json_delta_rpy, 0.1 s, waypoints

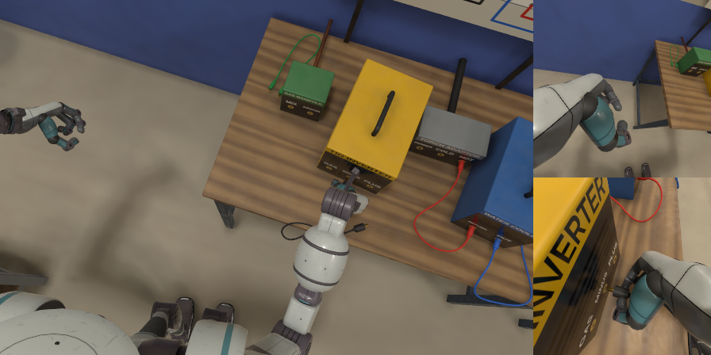R 569 -484 48, 55 27 -79, -26 -85 -47, 9, tips 25 36 134, 26 75 136, 9 56 78. L 542 319 268, -28 -61 -74, -91 -7 40, 13, tips 24 -35 133, 26 -82 135, 9 -55 93. Base. Camera 195 -239 1381, 27 1 -96, 14 -99 3

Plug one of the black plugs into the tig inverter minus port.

{"right": {"position": {"x": 5.3, "y": -1.5, "z": -3.1}, "rotation": {"roll": -0.2, "pitch": 0.1, "yaw": 0.3}, "grip": 0.00, "thumb": {"thumb_x": 1.6, "thumb_y": 9.8, "thumb_z": -3.3}, "index": {"index_x": 2.1, "index_y": -11.7, "index_z": -5.8}, "middle": {"middle_x": 0.0, "middle_y": 0.9, "middle_z": 0.1}}, "left": {"position": {"x": 0.0, "y": 0.0, "z": 0.1}}}
